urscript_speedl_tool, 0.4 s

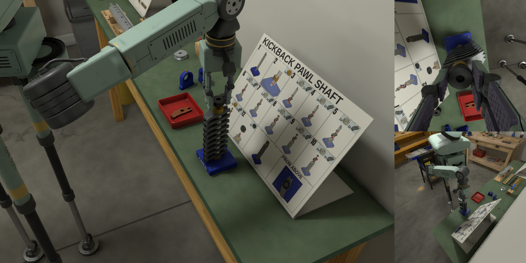R 50 539 722, 1 100 0, -98 1 -21, 32. Base. Camera 761, 0 67 74, 100 0 0

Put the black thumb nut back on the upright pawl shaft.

speedl(in_tool([0.000, 0.001, 0.001, -0.01, 0.00, 0.91]), a=5)
rq_move(161)
set_base([0.000, 0.000, 0.000])
